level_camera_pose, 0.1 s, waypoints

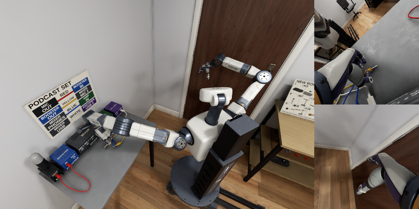R 427 707 1164, 0 100 0, -45 0 89, 96, tips 15 -12 123, 21 106 124, 4 106 125, -13 107 122, -28 104 102. L -362 903 583, 0 100 0, -84 0 55, 15, tips 17 -26 106, 17 -68 107, 7 -44 74, -10 -40 66, -21 -39 60. Base. Camera 939, 0 68 74, 100 0 0
R607677541500600500455500589096t500500500i500500500m500500500r500500500l500500500 L410726396500600500416500555015t500500500i500500500m500500500r500500500l500500500 B500500500

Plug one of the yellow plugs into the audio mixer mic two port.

L409729395500600500416500555015t500499500r500500499
